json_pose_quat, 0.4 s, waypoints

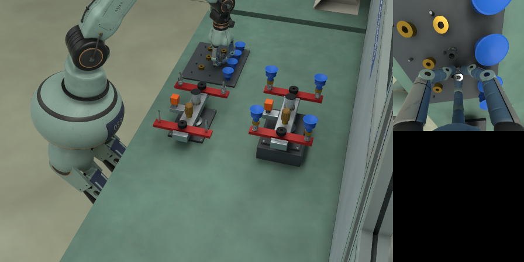R 344 311 28, 0 0 -100, 75 -66 0, 12, tips 0 -14 146, 11 6 146, -14 8 146. Base. Camera 791 -1382 1230, -23 71 -66, 95 30 -1
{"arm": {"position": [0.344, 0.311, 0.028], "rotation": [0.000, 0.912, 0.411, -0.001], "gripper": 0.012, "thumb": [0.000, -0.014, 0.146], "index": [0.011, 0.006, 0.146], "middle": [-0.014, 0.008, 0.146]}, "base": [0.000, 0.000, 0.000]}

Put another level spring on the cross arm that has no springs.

{"arm": {"position": [0.345, 0.305, 0.061], "gripper": 0.000, "thumb": [0.000, -0.002, 0.140], "index": [-0.003, -0.001, 0.137], "middle": [0.001, 0.000, 0.137]}}
